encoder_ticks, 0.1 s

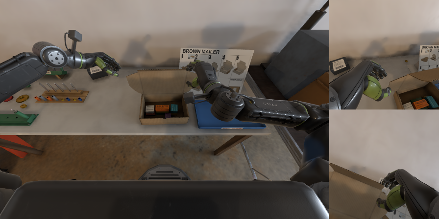R joints 69 52 -78 141 -3 -76 95, 479 -101 995, 67 29 -69, 73 -4 69, 41, tips 15 19 124, 21 74 125, 4 75 126, -12 75 122, -27 77 109. L joints 83 67 -79 102 90 -43 53, 548 228 970, 5 -64 -77, -100 -8 0, 33, tips 15 -23 124, 21 -70 126, 4 -70 125, -12 -70 122, -28 -72 109. Torso joints 342. Base. Head 0 55. Camera 94 1 1299, 57 0 -82, 0 -100 0
2828,2640,1155,3649,2015,1184,3130,41,15,19,124,21,74,125,4,75,126,-12,75,122,-27,77,109,2994,2814,1146,3211,3068,1563,2649,33,15,-23,124,21,-70,126,4,-70,125,-12,-70,122,-28,-72,109,342,0,0,2048,2049,2674

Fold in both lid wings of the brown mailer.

2848,2749,1193,3626,2172,1330,3138,41,15,19,124,21,75,125,4,76,125,-13,75,121,-28,77,109,2991,2814,1144,3211,3065,1567,2649,32,16,-22,124,21,-70,126,4,-70,125,-12,-70,121,-28,-73,109,344,0,0,2048,2048,2673
